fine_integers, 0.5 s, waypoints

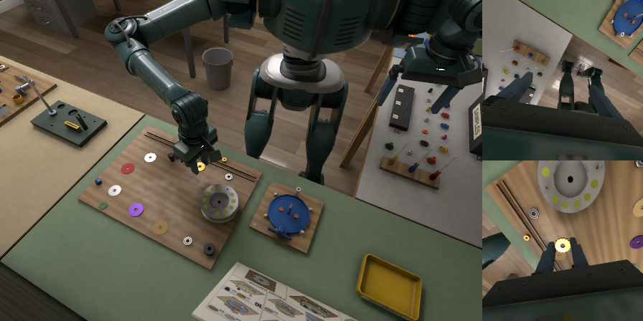R 413 -252 76, 0 0 -100, 89 -45 0, 29. L 279 221 277, 0 0 -100, 0 -100 0, 110. Base. Camera 802 -73 681, -58 -10 -81, -19 98 2
41289,-25224,7553,26732,16458,-83,2892,27866,22134,27653,-31405,-9,-17,11000,0,0,0

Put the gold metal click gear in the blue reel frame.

46152,-5845,9857,25359,18474,21,1696,27871,22171,27634,-31414,-8,-12,11000,-18,3,0
